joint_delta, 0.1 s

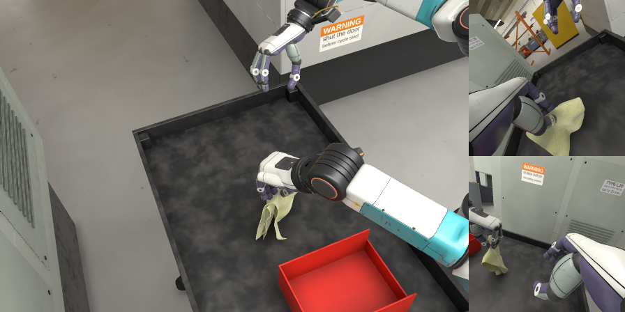R joints 62 83 -36 122 81 -57 52, 518 -284 1047, 21 44 -88, 98 -8 19, 50, tips 15 15 122, 21 80 123, 4 80 123, -13 80 120, -28 82 106. L joints 95 24 -80 82 94 -53 -10, 614 -74 965, 6 -15 -99, -40 90 -16, 1, tips 16 -35 123, 23 -51 120, 6 -51 124, -13 -49 120, -28 -50 106. Torso joints 303. Camera 853 438 1698, -19 -64 -74, -93 36 -8

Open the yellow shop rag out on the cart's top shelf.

R494483505517467522634501t500500500i500500500m500499500r500499500l500499500 L553479484504461462619499t501475489i497511496m500509496r500501500l500500500
